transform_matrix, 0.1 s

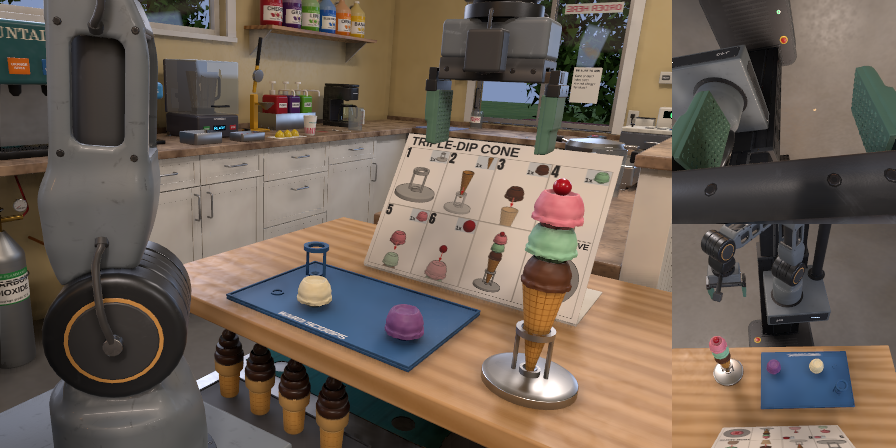R 303 -240 327, 0 0 -100, 0 -100 0, 94. Base. Camera -215 -395 374, 82 51 -26, 54 -84 4
matrix: 1.000 0.001 0.002 0.303 0.001 -1.000 0.003 -0.240 0.002 -0.003 -1.000 0.327; gripper: 0.094
base: 0.000 0.000 0.000

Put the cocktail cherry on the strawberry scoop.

matrix: 1.000 0.002 0.000 0.300 0.002 -1.000 0.003 -0.239 0.000 -0.003 -1.000 0.327
